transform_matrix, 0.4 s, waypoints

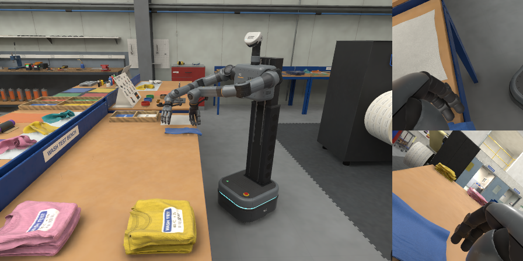R 660 -230 50, 25 32 -91, 58 71 40, 42, tips 17 18 124, 26 76 125, 6 76 125, -15 76 121. L 481 -101 48, -4 39 -92, 23 90 38, 42, tips 17 -17 123, 26 -76 125, 6 -76 125, -15 -76 121. Base. Camera 1422 1278 606, -52 -78 -35, -83 55 1
right matrix: -0.773 0.582 0.251 0.660 0.634 0.706 0.316 -0.230 0.007 0.404 -0.915 0.050; gripper: 0.042; thumb: 0.017 0.018 0.124; index: 0.026 0.076 0.125; middle: 0.006 0.076 0.125; ring: -0.015 0.076 0.121
left matrix: -0.972 0.233 -0.037 0.481 0.200 0.897 0.395 -0.101 0.126 0.376 -0.918 0.048; gripper: 0.042; thumb: 0.017 -0.017 0.123; index: 0.026 -0.076 0.125; middle: 0.006 -0.076 0.125; ring: -0.015 -0.076 0.121
base: 0.000 0.000 0.000

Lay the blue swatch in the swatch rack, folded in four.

right matrix: -0.644 0.707 0.292 0.627 0.763 0.568 0.309 -0.245 0.053 0.422 -0.905 0.088; gripper: 0.044; thumb: 0.017 0.016 0.124; index: 0.026 0.077 0.125; middle: 0.006 0.077 0.125; ring: -0.015 0.078 0.121
left matrix: -0.990 0.081 -0.116 0.476 0.069 0.992 0.102 -0.078 0.123 0.093 -0.988 0.078; gripper: 0.044; thumb: 0.017 -0.016 0.123; index: 0.026 -0.077 0.124; middle: 0.006 -0.076 0.124; ring: -0.015 -0.077 0.121
